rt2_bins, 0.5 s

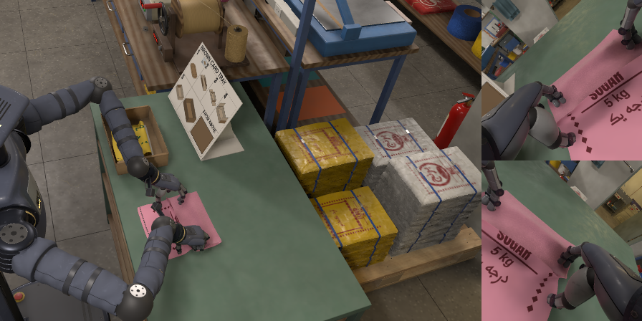R 560 -135 856, 1 3 -100, 99 17 2, 59, tips 15 6 124, 24 81 125, 7 80 125, -10 40 66, -21 39 60. L 543 69 855, 1 -3 -100, -100 2 -1, 58, tips 14 -8 124, 24 -80 125, 7 -81 124, -10 -40 66, -21 -39 60. Base. Camera 245 -1033 2270, 31 62 -72, 93 -34 11

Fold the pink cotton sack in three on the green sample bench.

0 135 128 128 128 126 127 140 128 133 128 128 122 128 128 122 128 128 128 128 128 128 128 136 128 129 128 126 129 143 128 124 128 128 134 128 128 133 127 128 128 128 128 128 128 128 128 128
